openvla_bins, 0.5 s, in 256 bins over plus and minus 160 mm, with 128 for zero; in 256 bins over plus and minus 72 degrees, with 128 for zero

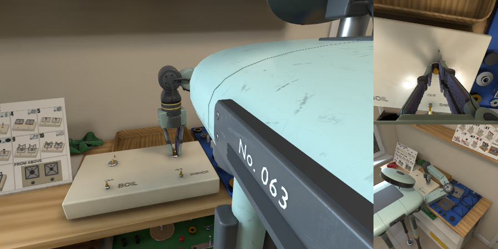R -44 85 708, 4 92 39, 94 -16 29, 14. Base. Camera 443, -4 -92 -39

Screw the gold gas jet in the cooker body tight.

128 128 128 132 222 168 22 128 128 128
